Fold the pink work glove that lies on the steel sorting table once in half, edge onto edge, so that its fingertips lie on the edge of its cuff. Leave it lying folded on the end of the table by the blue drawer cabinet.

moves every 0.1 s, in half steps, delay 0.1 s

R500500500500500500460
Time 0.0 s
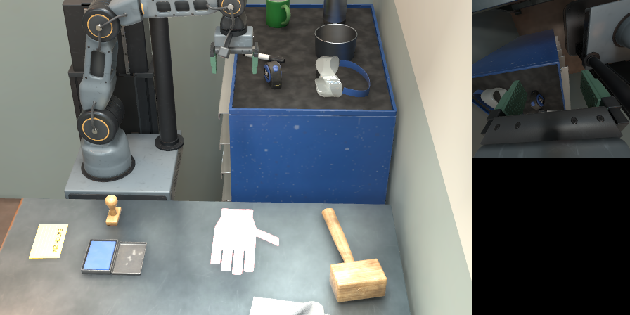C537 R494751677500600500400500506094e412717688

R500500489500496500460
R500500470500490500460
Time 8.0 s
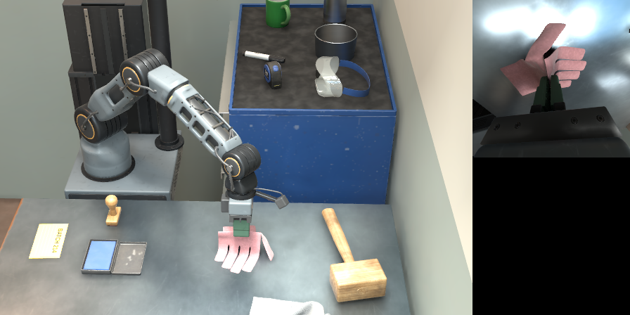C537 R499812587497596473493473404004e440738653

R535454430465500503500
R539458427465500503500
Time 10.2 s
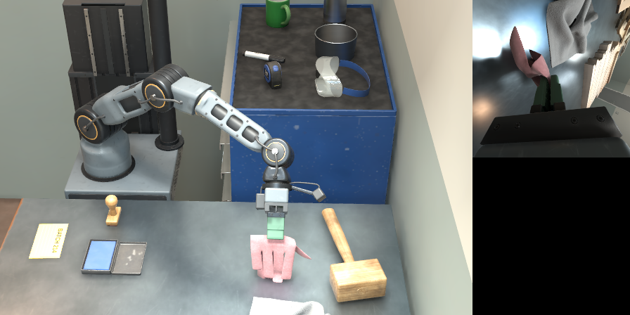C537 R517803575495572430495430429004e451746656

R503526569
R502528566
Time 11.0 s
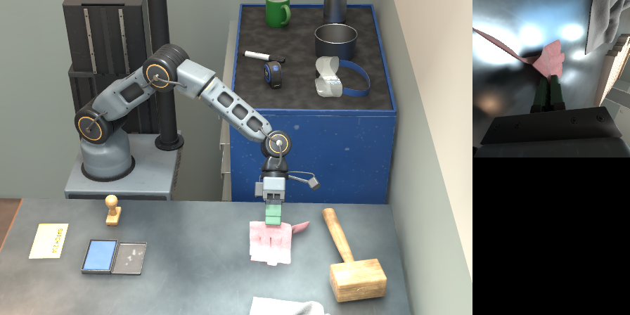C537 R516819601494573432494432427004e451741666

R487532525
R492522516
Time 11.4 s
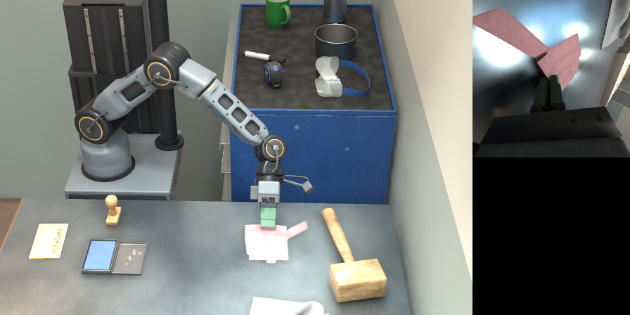C537 R513825606495574433494433426004e452740667

hold
hold
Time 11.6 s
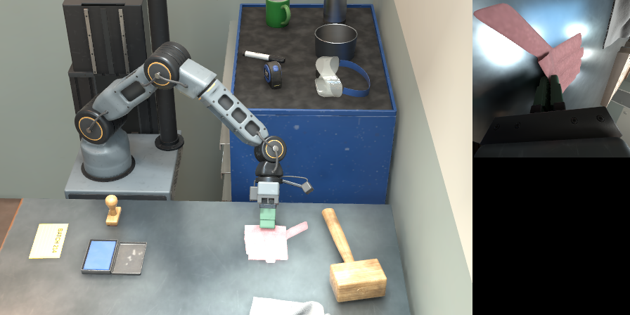C537 R513825606495574433494433426004e451740667

R500494500500500500540
R500490500500500500540
R499486502500500500540
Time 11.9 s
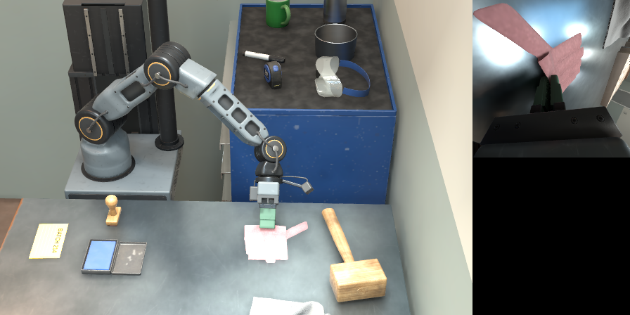C537 R513825606495574433494433426004e451740667

R501484504500500500540
R500476511500500500540
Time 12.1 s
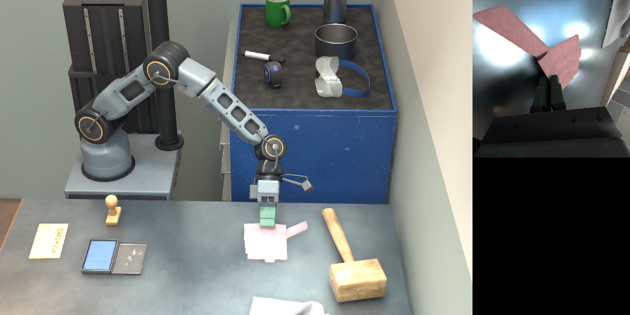C537 R513823607495574433494433426014e451739667

R498470516500500500540
R491456520500500500540
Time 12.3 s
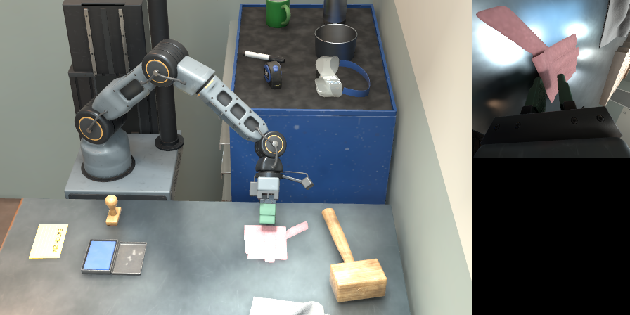C537 R513820608495574433494433426032e449738669

R483442524500500500540
R474430520500500500540
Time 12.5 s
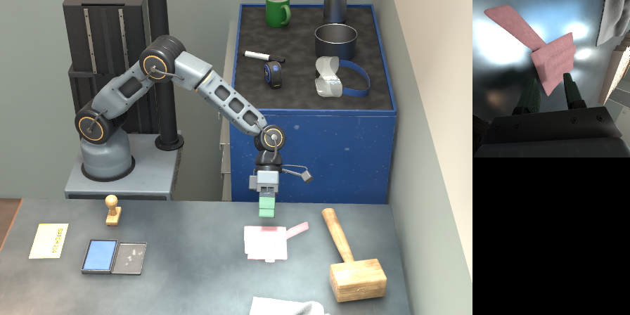C537 R512815610495574433494433426044e446734671

R465428515500500500540
R461432508500500500540
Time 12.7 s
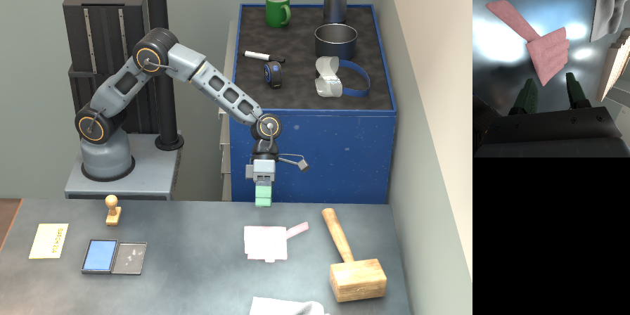C537 R508806613495574433494433426063e440730673

R463438502
R471450498
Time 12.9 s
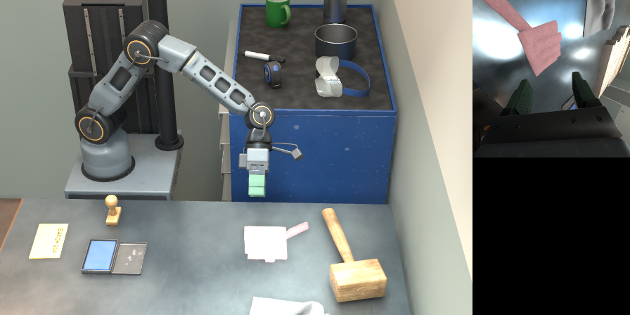C537 R504799613495574433494433426081e435726675

R479464499
R490482499
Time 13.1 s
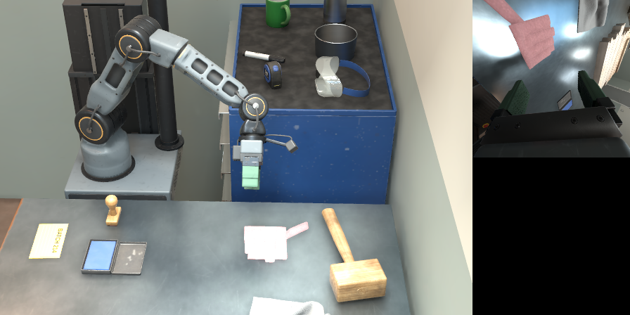C537 R502795613495574433494433426094e432724676

hold
R500500500
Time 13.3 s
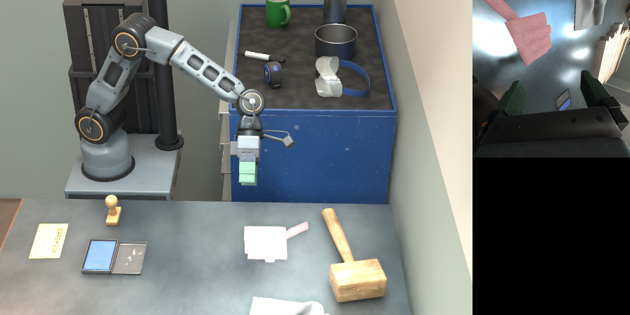C537 R501794613495574433494433426094e432724676

hold
hold
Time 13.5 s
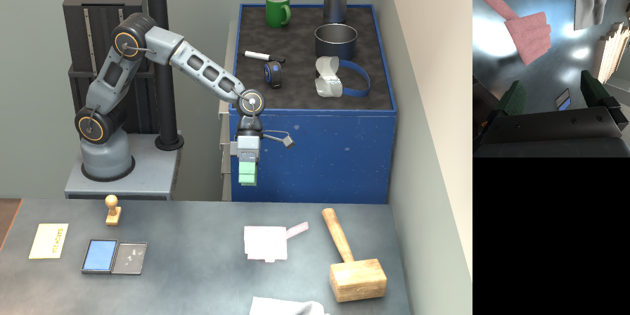C537 R501794613495574433494433426094e432724676

hold
hold
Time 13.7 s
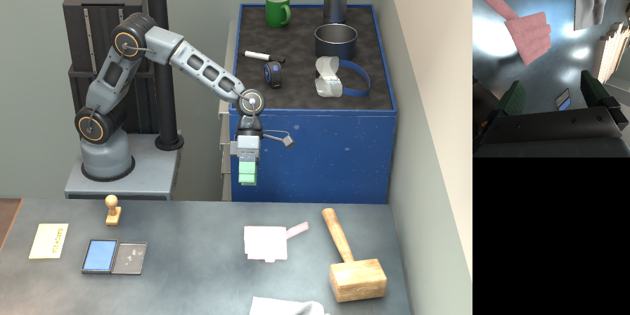C537 R501794613495574433494433426094e432724676

hold
hold
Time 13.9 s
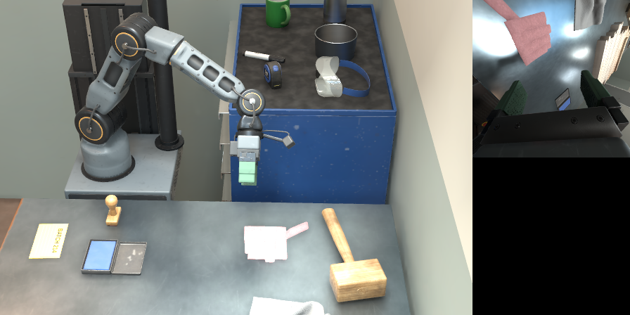C537 R501794613495574433494433426094e432724676

hold
hold
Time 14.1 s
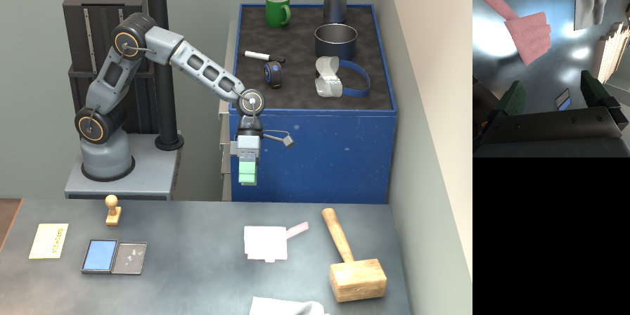C537 R501794613495574433494433426094e432724676

done
